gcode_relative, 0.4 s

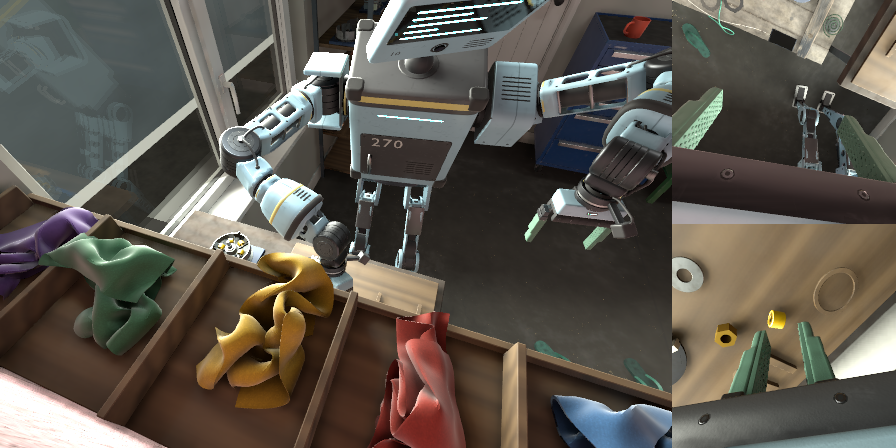R 545 -137 877, 28 6 -96, 69 69 24, 28. L 432 340 1122, 0 0 -100, 0 -100 0, 110. Base. Camera 940 -54 1685, -63 -12 -76, -18 98 -1

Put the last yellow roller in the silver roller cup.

T1 G91 G1 X2.4 Y2.3 Z0.7 A-2.6 B14.1 C-28.0 S27.9
